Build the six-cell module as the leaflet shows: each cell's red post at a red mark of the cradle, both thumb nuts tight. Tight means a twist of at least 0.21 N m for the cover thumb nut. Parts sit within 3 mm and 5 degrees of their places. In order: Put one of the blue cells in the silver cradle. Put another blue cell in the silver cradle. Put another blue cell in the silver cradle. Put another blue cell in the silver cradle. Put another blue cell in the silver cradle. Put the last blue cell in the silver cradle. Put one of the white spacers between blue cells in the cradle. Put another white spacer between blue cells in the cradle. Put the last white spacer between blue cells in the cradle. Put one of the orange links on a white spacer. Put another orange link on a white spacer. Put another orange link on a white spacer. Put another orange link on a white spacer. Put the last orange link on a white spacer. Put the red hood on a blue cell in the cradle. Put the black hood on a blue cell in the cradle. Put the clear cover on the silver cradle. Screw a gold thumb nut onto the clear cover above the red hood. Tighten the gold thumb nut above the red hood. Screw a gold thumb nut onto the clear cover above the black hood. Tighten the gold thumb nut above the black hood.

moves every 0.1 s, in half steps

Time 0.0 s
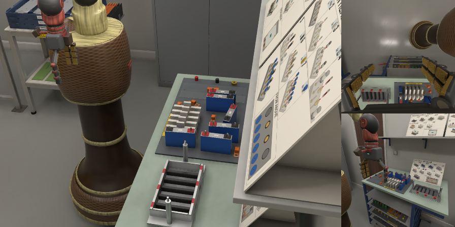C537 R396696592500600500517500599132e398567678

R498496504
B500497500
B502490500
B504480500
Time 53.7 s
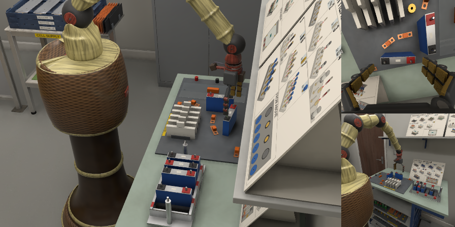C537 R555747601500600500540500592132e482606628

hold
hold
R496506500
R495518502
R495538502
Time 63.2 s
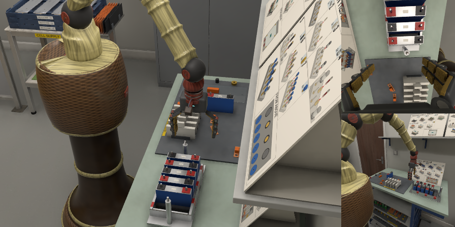C537 R516743554500600499403500523131e459600602

R549496633
R549496633
R551496633
R551496633
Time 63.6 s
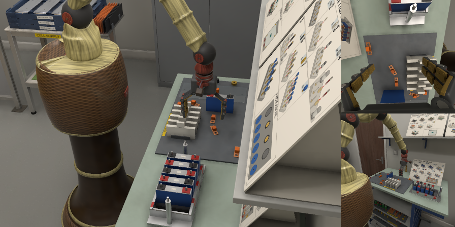C537 R526743581500600499403500523131e465596617

R549496633
R549496633
R551496633
R551498633
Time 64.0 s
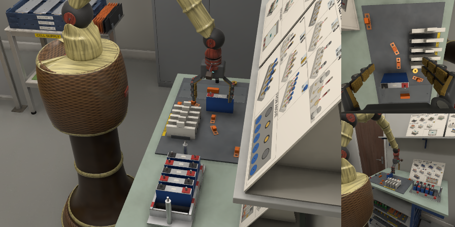C537 R537743608500600499403500523131e471595631

R549498628
R546498620
R535496594
R523498562501500498500
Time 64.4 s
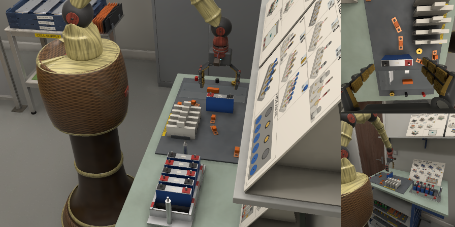C537 R546743631500600499403500523131e475596644

R511504529
R503510508
R498514499
R497512497
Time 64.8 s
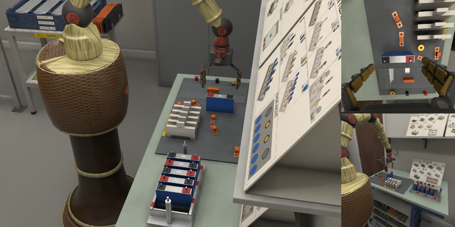C537 R547746633500600499403500523131e477598646

R498506499
R498500499
hold
hold
hold
